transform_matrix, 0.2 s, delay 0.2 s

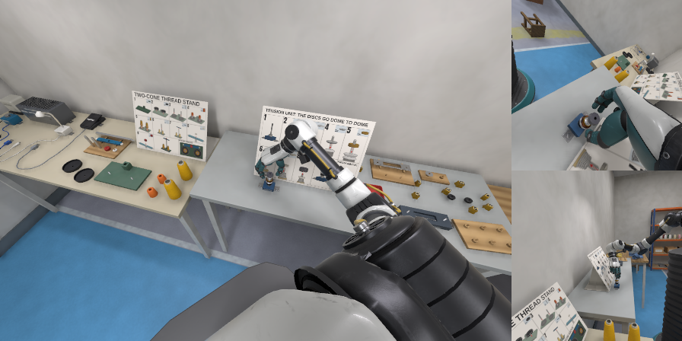R 433 -348 93, 0 0 -100, 47 88 0, 43, tips 15 18 124, 24 76 125, 6 76 126, -10 41 65, -22 40 58. Base. Head -32 50. Camera 58 -46 688, 54 -34 -77, -53 -85 0
matrix: -0.884 0.468 -0.003 0.433 0.468 0.884 -0.002 -0.348 0.002 -0.003 -1.000 0.093; gripper: 0.043; thumb: 0.015 0.018 0.124; index: 0.024 0.076 0.125; middle: 0.006 0.076 0.126; ring: -0.010 0.041 0.065; little: -0.022 0.040 0.058
base: 0.000 0.000 0.000
head: -0.560 0.873

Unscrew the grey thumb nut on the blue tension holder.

matrix: -0.446 0.895 0.002 0.432 0.895 0.446 -0.007 -0.349 -0.007 -0.001 -1.000 0.093; ring: -0.010 0.040 0.066; little: -0.021 0.039 0.060
